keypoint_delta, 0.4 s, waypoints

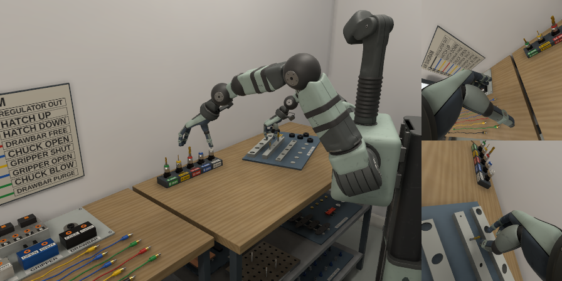R 288 619 1699, 1 100 0, -100 1 9, 11, tips 13 23 105, 13 55 105, 6 37 62, -8 34 56. L -57 424 1118, 0 100 0, 94 0 -33, 81, tips 13 10 103, 18 -89 104, 3 -89 105, -11 -90 102. Base. Camera 1579, -1 35 94, 100 3 0

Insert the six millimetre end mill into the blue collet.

R498542498505500500496500501t500500500i500500500m500500500r500500500 L500500500500500500500500500 B500500500
